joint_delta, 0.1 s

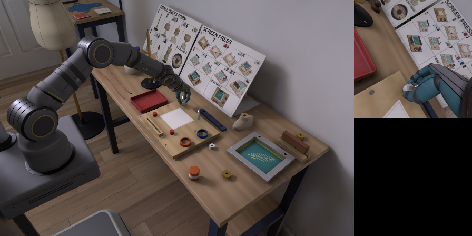R joints -17 57 -13 74 38 14 -36, 652 110 43, 2 -5 -100, 97 26 1, 16, tips 13 23 104, 18 52 105, 3 51 106. Torso joints 530. Base. Camera 82 -691 762, 43 64 -64, 83 -56 0

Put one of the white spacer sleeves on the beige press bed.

R506510509498501490494485t500505499i499498500m500497499 B500500500
